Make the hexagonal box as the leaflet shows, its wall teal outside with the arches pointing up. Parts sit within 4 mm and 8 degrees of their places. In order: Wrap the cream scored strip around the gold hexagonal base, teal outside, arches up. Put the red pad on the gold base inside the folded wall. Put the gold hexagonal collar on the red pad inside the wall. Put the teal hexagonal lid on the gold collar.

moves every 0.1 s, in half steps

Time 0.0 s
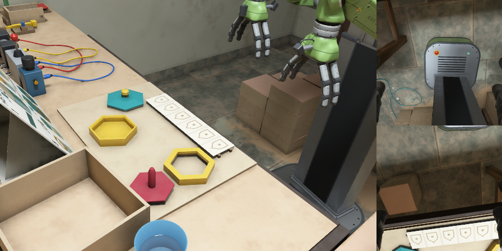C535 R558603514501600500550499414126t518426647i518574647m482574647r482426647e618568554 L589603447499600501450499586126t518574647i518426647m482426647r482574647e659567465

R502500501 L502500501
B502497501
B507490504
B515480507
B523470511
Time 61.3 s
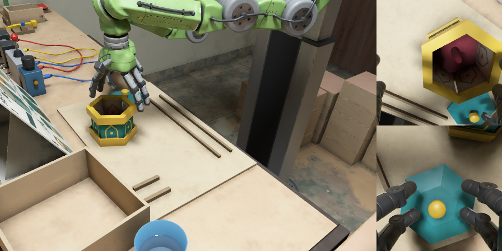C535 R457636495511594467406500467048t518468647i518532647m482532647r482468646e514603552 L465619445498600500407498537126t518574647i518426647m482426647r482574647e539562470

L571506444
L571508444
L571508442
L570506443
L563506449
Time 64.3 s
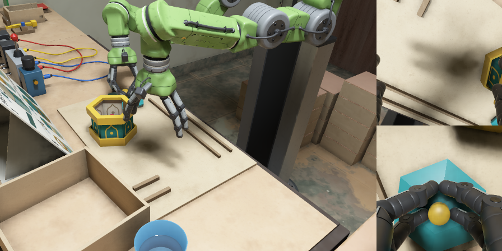C535 R457644496511594467406500467001t518492646i518508646m482519647r482480646e516606553 L490622425499600500407499537126t518574647i518426647m482426647r482574647e556569464

Rt500518490i500475485m500472486r500528487
Rt500523485i500468478m500464479r500536479
Rt500518489i500474483m500469483r500531484
Rt500516491i500476486m500472486r500528486
Ri500477486
hold
Ri500477487m500473487r500527487
Rt500515492i500478487
R503494499r500526487
R503482499m500474487
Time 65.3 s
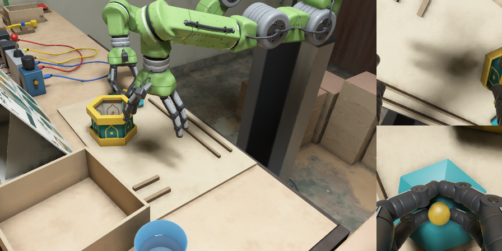C535 R458643496511594467406500467000t518495645i518505644m482517646r482482646e516606553 L490622425499600500407499537126t518574647i518426647m482426647r482574647e556569464

R500464500
R499432497502494501500t500514492i500479488r500526488
R498406492502486501500m500474488
R500394476502478501500
R501400460500472500500
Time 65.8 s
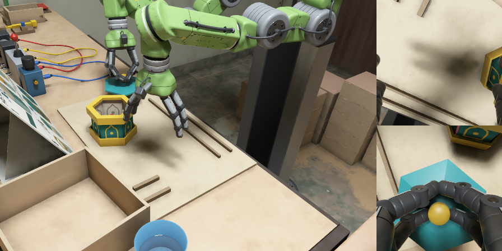C535 R457626493513594468409499459000t518495645i518505644m482517646r482482646e510598550 L490622425499600500407499537126t518574647i518426647m482426647r482574647e556569464

R503418435500468500500
R503442413501466498500r500525488
R504468394500464500500
R504486387500466500500
R503498389497470501500
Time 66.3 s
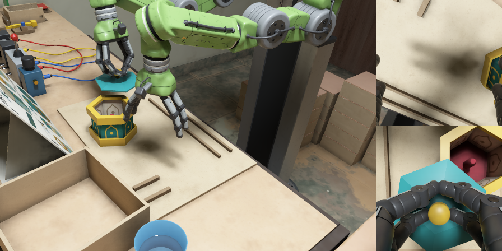C535 R458614471523594475425500434000t518495645i518505644m482517646r482482646e500583533 L490622425499600500407499537126t518574647i518426647m482426647r482574647e556569464

R501500395497474501500
R504508416497482501500
R505512438496490502500
R506512463
R503506481
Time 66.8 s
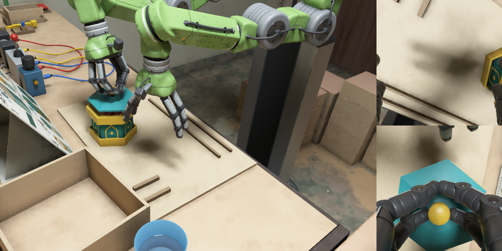C535 R459616450527594478435500424000t518495645i518505644m482517646r482482646e495577519 L490622425499600500407499537126t518574647i518426647m482426647r482574647e556569464

R500502493
hold
R502498501500500500500
hold
hold
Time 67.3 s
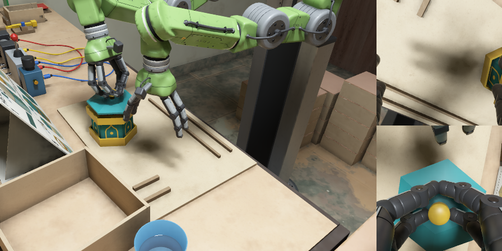C535 R459617449527594477435500424000t518495645i518505644m482517646r482482646e494577518 L490622425499600500407499537126t518574647i518426647m482426647r482574647e556569464

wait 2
R499496504
Re504468505
Re503468507
Re504470505
R503498502
hold
R501498503
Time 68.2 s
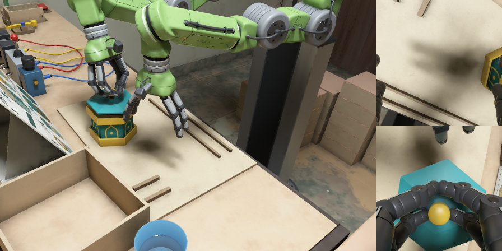C535 R459617449526594477435500424000t518495645i518505644m482517646r482482646e494577519 L490622425499600500407499537126t518574647i518426647m482426647r482574647e556569464

R498500503
R498504503
R498506503
R499508502
R501510503
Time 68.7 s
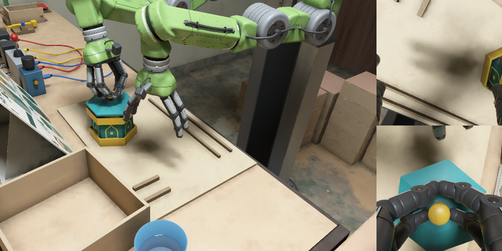C535 R458619450527594477435500424000t518495645i518505644m482517646r482482646e494577519 L490622425499600500407499537126t518574647i518426647m482426647r482574647e556569464

R501510503
R502508504
R503506502
R503504502
R502502501
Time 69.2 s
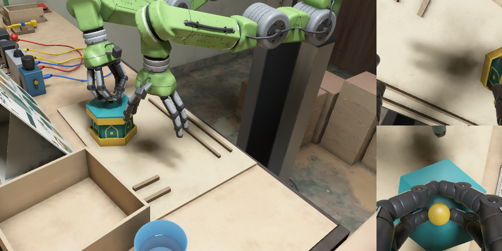C535 R458621450526594477435500424000t518495645i518505644m482517646r482482646e494578519 L490622425499600500407499537126t518574647i518426647m482426647r482574647e556569464

hold
Rr500526488
hold
Rt500509494i500485491m500479490r500521490
R503500502t500494500i500502499m500494497r500507497
R502498504t500480502i500520502m500508500r500493500
Rt500478502i500524503m500512501r500489501
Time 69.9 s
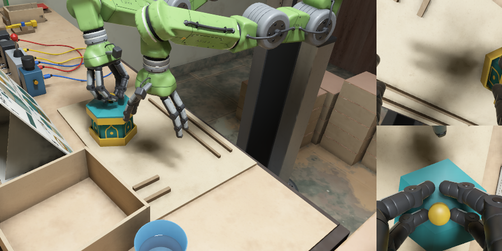C535 R457621450526594477435500424014t518483646i518513645m482520645r482479645e494578519 L490622425499600500407499537126t518574647i518426647m482426647r482574647e556569464

R501496503m500513501r500488501
R503494502m500508501r500493501
R503484502m500503500
R503470502
R501462503m500499500r500501500
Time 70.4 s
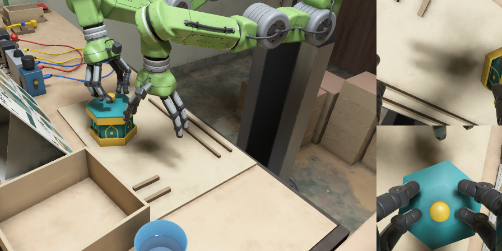C535 R458617450526594477435500424041t518471646i518528646m482530646r482470647e494577519 L490622425499600500407499537126t518574647i518426647m482426647r482574647e556569464

R498464503
R487466513
R467462524
R447466536
R429472544
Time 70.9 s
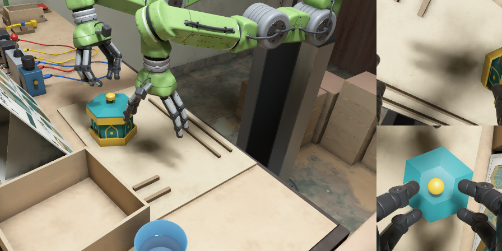C535 R449608455526594477435500424041t518471646i518528646m482529646r482471647e490571520 L490622425499600500407499537126t518574647i518426647m482426647r482574647e556569464

R435480543
R452486532
R476490518
R494494508
hold
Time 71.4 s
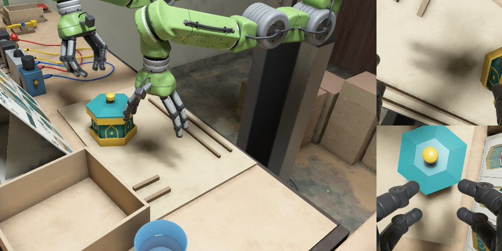C535 R440606460527594477435500424041t518471646i518528646m482529646r482471647e483566522 L490622425499600500407499537126t518574647i518426647m482426647r482574647e556569464

hold
hold
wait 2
R504500501
hold
hold
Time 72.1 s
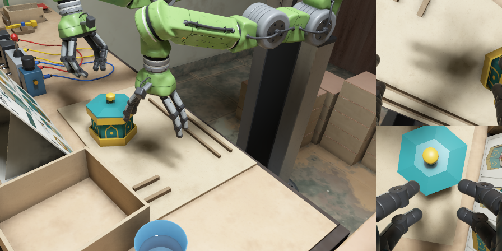C535 R440606460526594477435500424041t518471646i518528646m482529646r482471647e483566522 L490622425499600500407499537126t518574647i518426647m482426647r482574647e556569464

hold
hold
hold
hold
hold
